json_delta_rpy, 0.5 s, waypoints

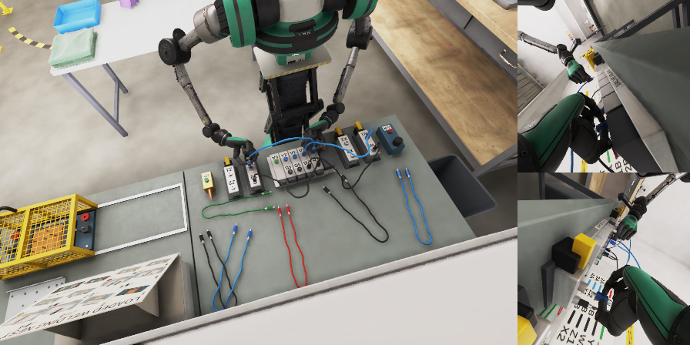R 325 -286 103, 97 9 -22, -9 100 0, 2, tips 18 34 107, 19 57 108, 6 45 63, -11 43 56, -22 42 51. L 327 -12 74, 95 -28 -15, 28 96 -2, 2, tips 16 -34 107, 18 -57 108, 7 -45 63, -10 -43 56, -22 -42 51. Base. Camera 832 -292 992, -46 3 -89, 25 96 -9

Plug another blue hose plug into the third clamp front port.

{"right": {"position": {"x": 0.7, "y": 0.0, "z": -0.2}, "rotation": {"roll": 0.0, "pitch": 0.1, "yaw": 0.0}, "grip": 0.00, "thumb": {"thumb_x": 0.4, "thumb_y": 7.9, "thumb_z": -3.9}, "index": {"index_x": 0.3, "index_y": -8.1, "index_z": -4.3}, "middle": {"middle_x": 0.0, "middle_y": 0.0, "middle_z": 0.1}, "ring": {"ring_x": 0.3, "ring_y": 0.3, "ring_z": 0.0}, "little": {"little_x": 0.6, "little_y": -0.2, "little_z": 0.9}}, "left": {"position": {"x": 0.3, "y": 2.7, "z": -9.4}, "rotation": {"roll": 0.4, "pitch": 0.4, "yaw": 0.1}, "grip": 0.00, "thumb": {"thumb_x": 3.4, "thumb_y": -17.1, "thumb_z": -11.1}, "index": {"index_x": 3.5, "index_y": 16.1, "index_z": -11.0}, "middle": {"middle_x": 0.0, "middle_y": 0.0, "middle_z": 0.1}, "ring": {"ring_x": -0.3, "ring_y": 0.6, "ring_z": -0.3}, "little": {"little_x": 0.3, "little_y": -0.1, "little_z": 0.0}}, "base": {"forward": 0.2, "left": 0.0, "turn_left": 0.0}}
